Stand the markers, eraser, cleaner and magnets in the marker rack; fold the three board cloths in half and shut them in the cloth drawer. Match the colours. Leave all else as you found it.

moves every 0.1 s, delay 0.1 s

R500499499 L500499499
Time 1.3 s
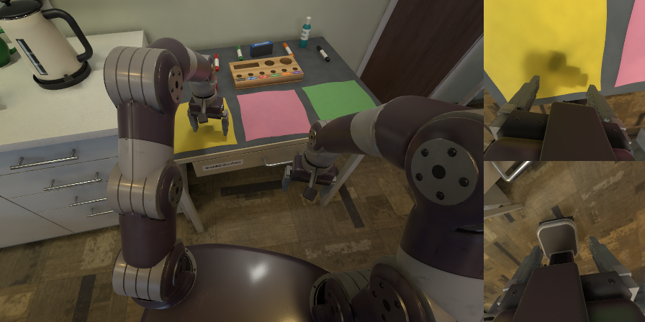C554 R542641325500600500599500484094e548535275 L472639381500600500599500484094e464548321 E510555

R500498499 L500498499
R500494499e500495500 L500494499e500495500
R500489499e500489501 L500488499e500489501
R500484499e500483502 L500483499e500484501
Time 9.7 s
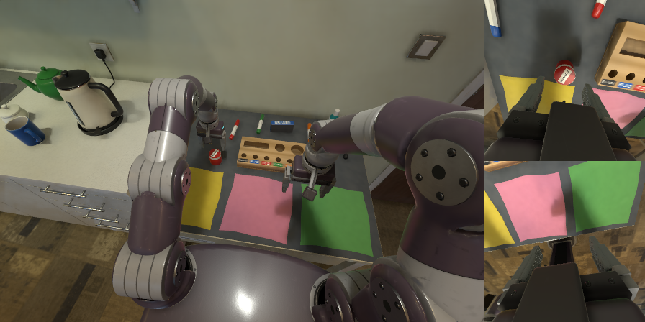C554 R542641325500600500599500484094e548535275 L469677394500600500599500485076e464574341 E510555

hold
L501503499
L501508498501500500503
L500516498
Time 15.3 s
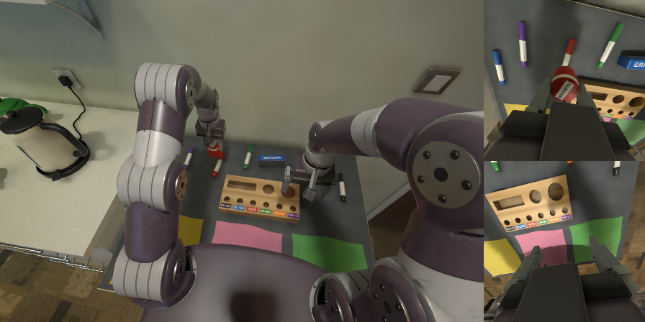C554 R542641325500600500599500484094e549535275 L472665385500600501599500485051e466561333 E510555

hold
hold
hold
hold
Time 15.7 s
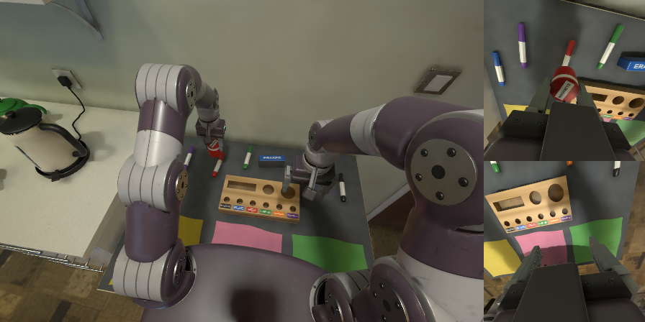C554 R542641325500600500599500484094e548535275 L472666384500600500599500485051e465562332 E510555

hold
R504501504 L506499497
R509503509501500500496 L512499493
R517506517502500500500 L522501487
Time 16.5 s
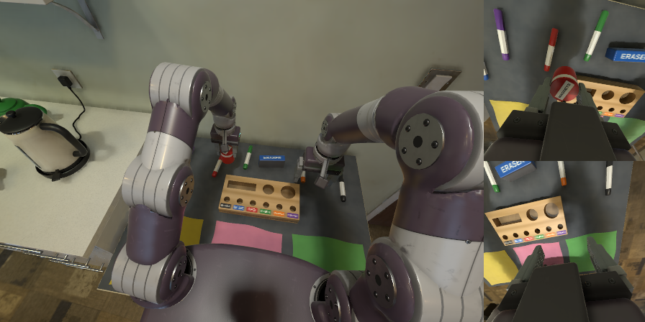C554 R553645337500600504599501484082e551538284 L487667377500600501599500485051e473560330 E510555

R528511532505500499496 L540500478
R528510532505500498500 L540501479
R528510533505500498496 L540501479
R528511532504500499500 L540501479
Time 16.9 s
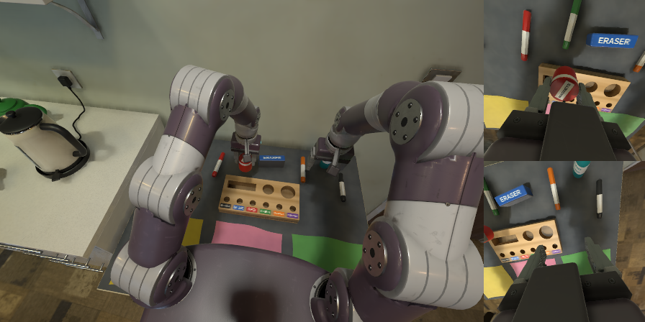C554 R565650351501600510599500485074e556544294 L504668368500600501599501485051e483559325 E510555

R528511531504500499497 L540501479
R528511531505500498500 L540501479
R527511532505500498497 L539502478
R524513534 L536505479
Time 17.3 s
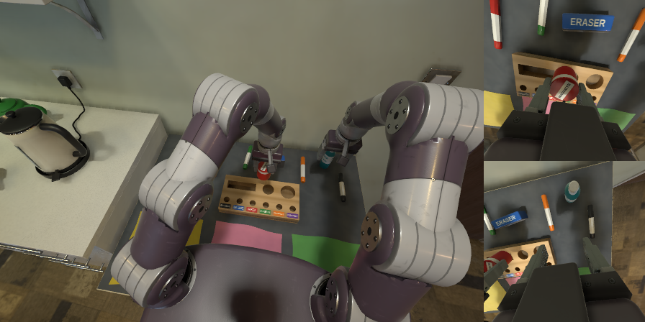C554 R577655365502599515599500485068e562551304 L521669359499600500599501485051e492560321 E510555

R521515535502500499500 L532508482
R519515535 L529513486
R517513532 L526516489
R512509524 L524516491
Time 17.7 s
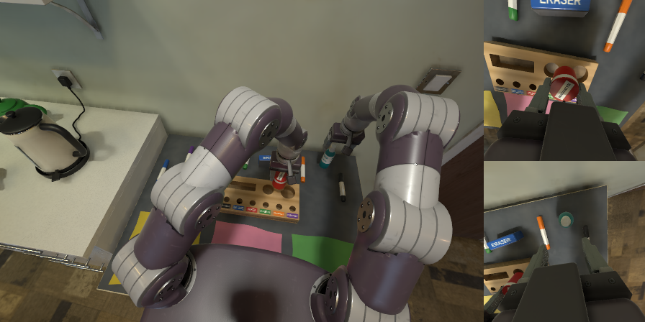C554 R586662380502599516599500485068e568563315 L535674352499600500599501485051e501564317 E510555

R507506514501500500503 L521515492
R502502506 L515511493
R499499501501500499495 L509507495
R498498500 L504503497
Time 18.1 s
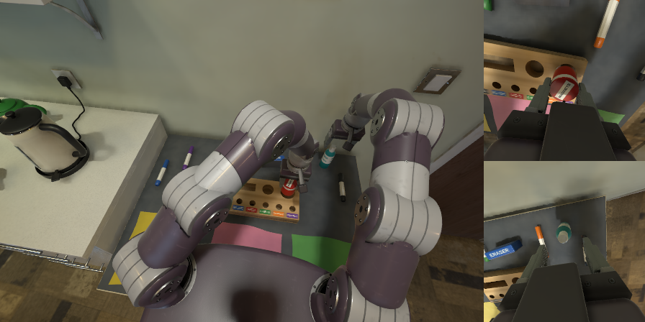C554 R589664385502599517599500485071e570570319 L543680349500600500599500485051e507571317 E510555

hold
hold
hold
hold
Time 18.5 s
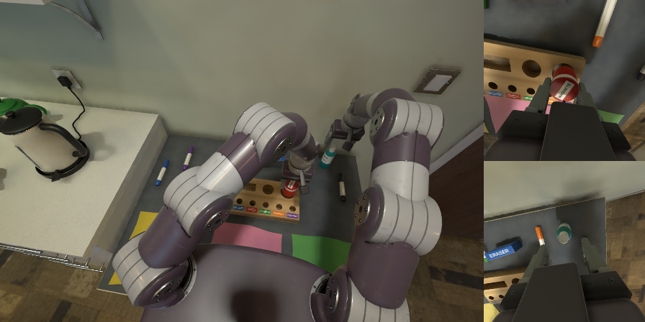C554 R589664386503598517599500485066e570570319 L544680349500600500599500485051e509572316 E510555

hold
hold
hold
R498498499 L498499500
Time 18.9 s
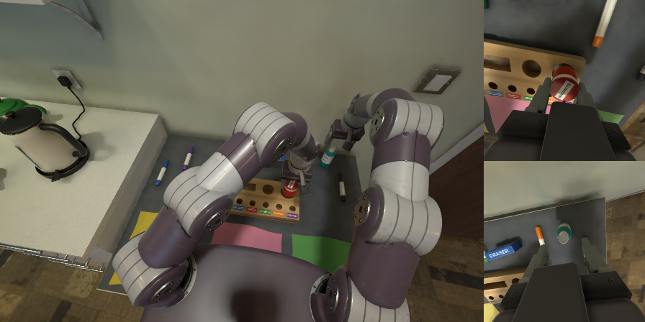C554 R589664386503598517599500485066e570570319 L544680349500600500599500485051e509572317 E510555

R498497498
hold
L498498499
hold
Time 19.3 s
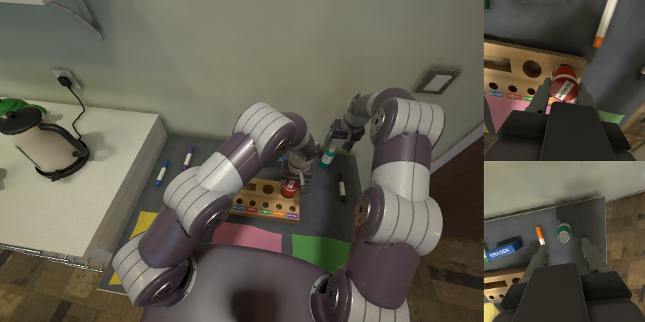C554 R589664385503598517599500485066e570570319 L544680349500600500599500485051e508572317 E510555

hold
L499500500
L498502500
L498503499
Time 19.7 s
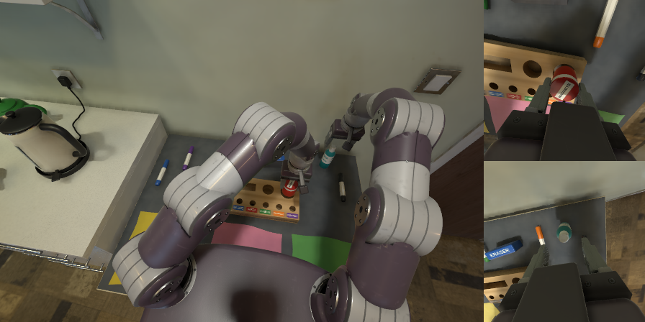C554 R589664385503598517599500485066e570570319 L544681350500600500599500485051e508572317 E510555

L498504498
L498505499
L498505499
L499504499
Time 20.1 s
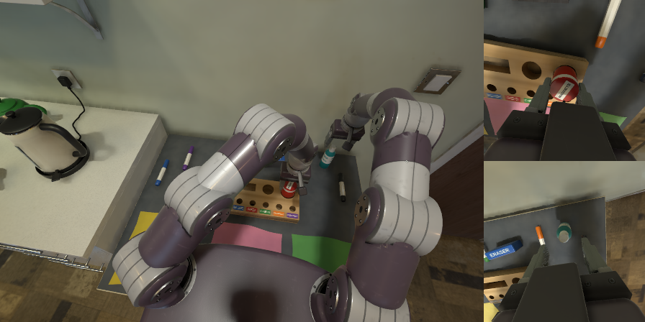C554 R589664385503598517599500485066e570570319 L543683349500600500599500485051e509573317 E510555

L499504499
L499504499
L499505500
L499505500
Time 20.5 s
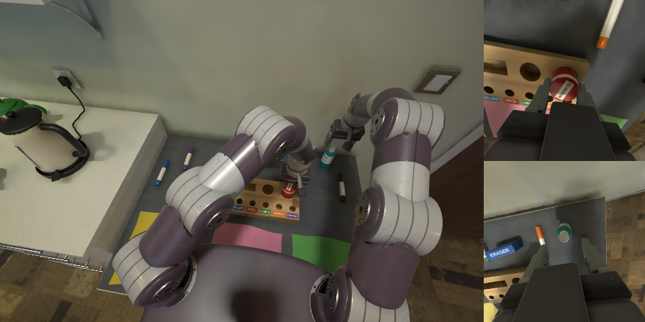C554 R589664385503598517599500485066e570570319 L543685349500600500599500485051e509575318 E510555

L499505499
L499505499
L499505499
L499504499
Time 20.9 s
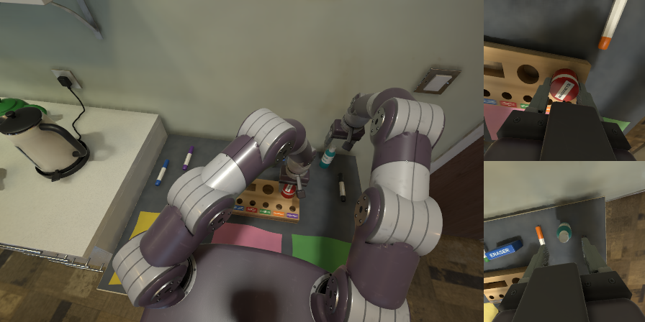C554 R589664385503598517599500485066e570570319 L543688349500600500599500485051e510577318 E510555

L499504499
L499505499
L499505499
L499504499
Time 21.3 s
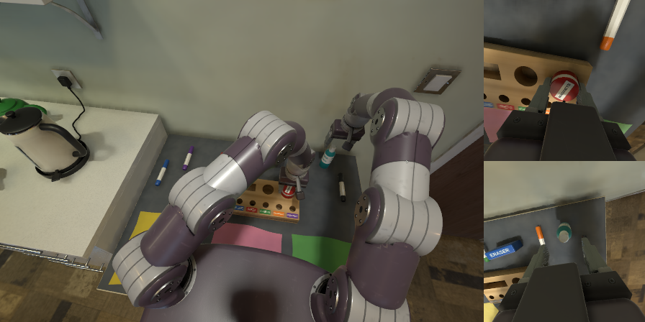C554 R589664385503598517599500485066e570570319 L543690349500600500599500485052e511579319 E510555

L499499499
hold
hold
hold
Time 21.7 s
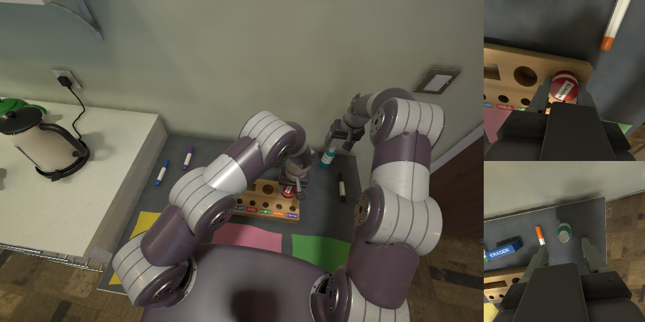C554 R589664385503599517599500485066e570570319 L543690349500600500599500485051e511579319 E510555

hold
hold
R499502500
R499506500500500500503 L499499499500500500507
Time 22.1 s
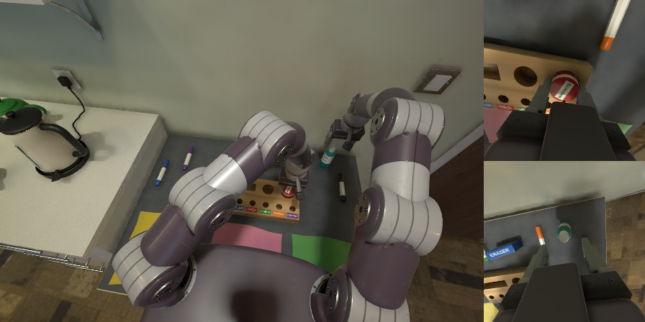C554 R589664385503598517599500485066e570570319 L543690349500600500599500485051e511579319 E510555

R499511501 L499498499
R499515502500500500495 L499496500500500500516
R500518503 L498490500
R500520503501500500497 L498484500
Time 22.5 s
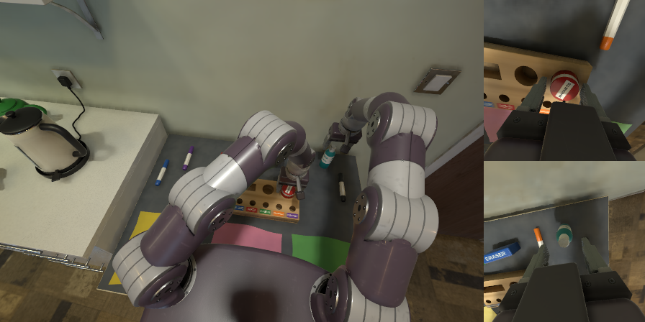C554 R589670386503599517599500485064e570573321 L543689350500600500599500485068e511579319 E510555

R499521503 L498478501500501500500
R499521502 L498476503500504500500
R499520502 L496481507501508499500
R499518502 L494488512501512499497
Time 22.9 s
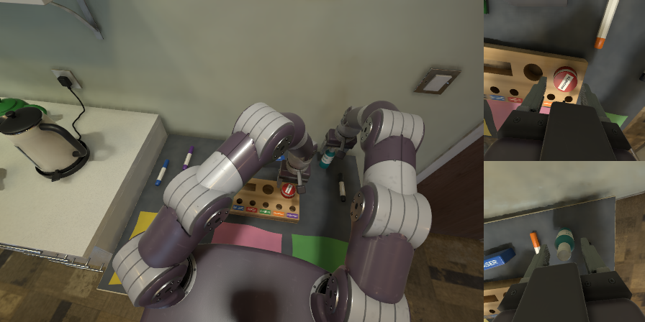C554 R589679388502599517599500485063e571580324 L543681351500600501598500481068e508573318 E510555

R499513502 L492492516501515500507
R499507501 L491495518501516500506
R499502500 L492497517502516499500
L493497517502517499500
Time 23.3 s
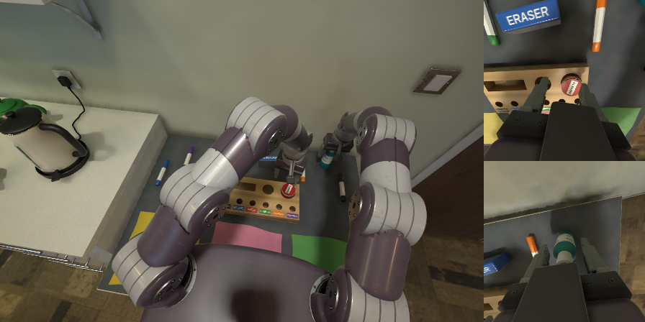C554 R589685389502598517599500485063e571585326 L540678358502600502592499460063e505572320 E510555

L492496518502517499500
L491496519502517499496
L491497518501517499500
L492497517501516499500
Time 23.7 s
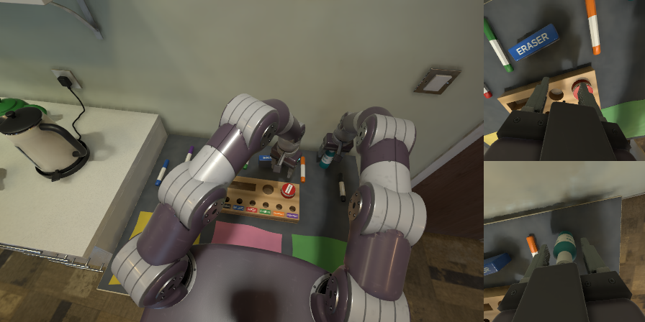C554 R589685389502598517599500485063e572585326 L537677366504600503578499438059e502572323 E510555

L493496518502516499500
L492497518502517499497
L493500516502517499507
L494503515501517499500
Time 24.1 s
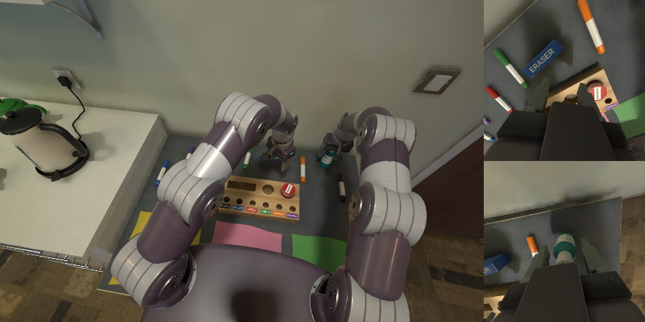C554 R589685389503598517599500485063e572585326 L534676374506600504560499420056e499574327 E510555

L495504513501517499500
R499499499 L495505513501517499500
L496505513501516499500
L495505513501516499503
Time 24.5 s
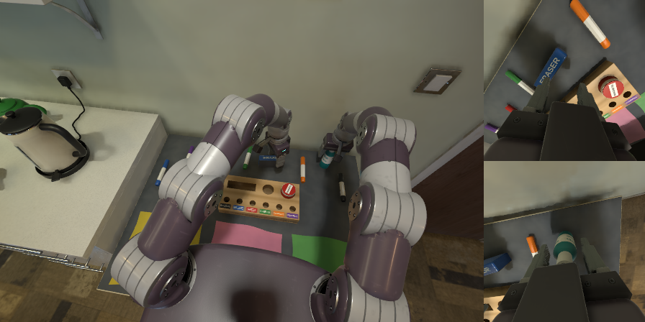C554 R589685389503598517599500485063e572585326 L532678380508600503538499407056e497578331 E510555

L495505512501517499500
L495505513501517499494
L496505512500516499500
L497505510500514499500
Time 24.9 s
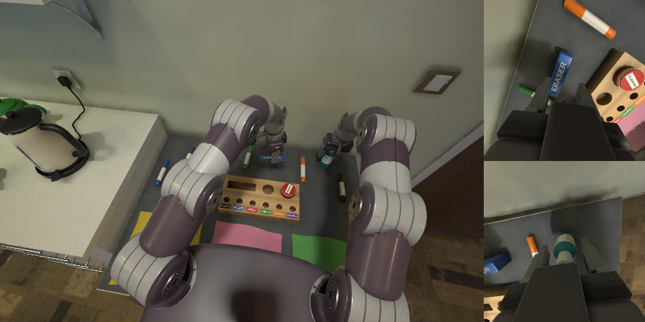C554 R589685389503598517599500485063e572585326 L530681386510600501514499401053e496584334 E510555

L497503507501510499500
L497502504501507499500
L498500502
hold
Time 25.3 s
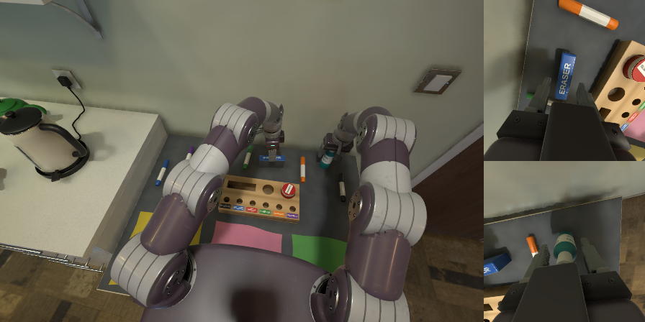C554 R589685389503598517599500485063e572585325 L529683388511599499499500400053e494589337 E510555

hold
hold
hold
L500502499
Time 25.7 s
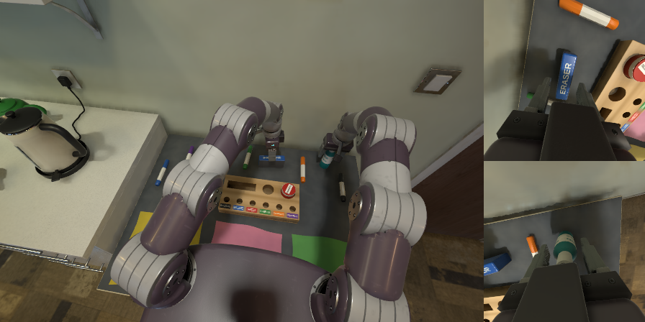C554 R589685389503598517599500485063e572585325 L529683389511599500500500400053e494589337 E510555

R499499499500499500460 L500505499500500500503
R499499499500499500460 L501510499
R499499499500500500460 L502515499500501500495
R499499499500500500460 L502517499
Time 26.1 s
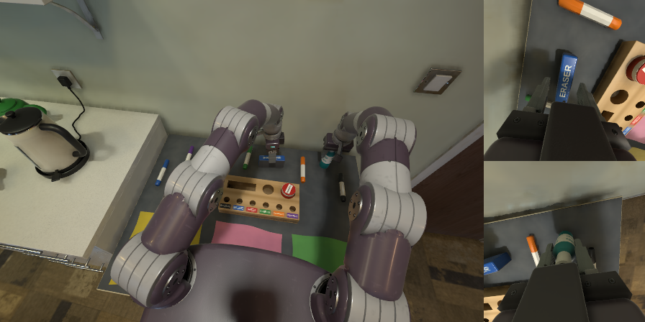C554 R589685389502598517599500486040e572585326 L530686389511599499499500400056e495591337 E510555

L501516498
L501511498
L500507498501500500500
L500503499
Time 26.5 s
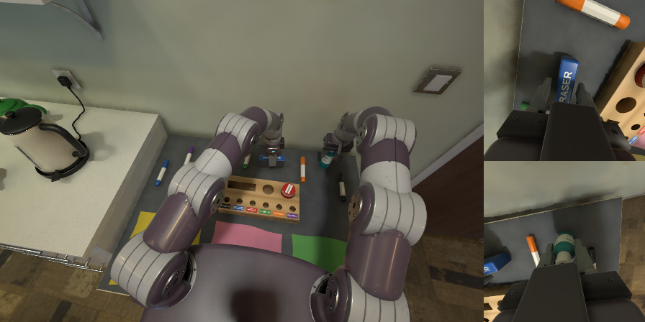C554 R589685389502598517599500486039e572585325 L531692388511599499499499400051e496597338 E510555

hold
hold
L498499499500500500460
L498499499500500500460
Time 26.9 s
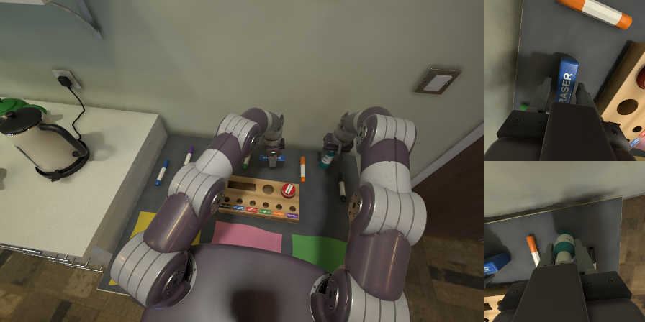C554 R589685389502598517599500486039e572585326 L531693388510599500499500400051e496598338 E510555

L499499499500500500460
hold
hold
hold
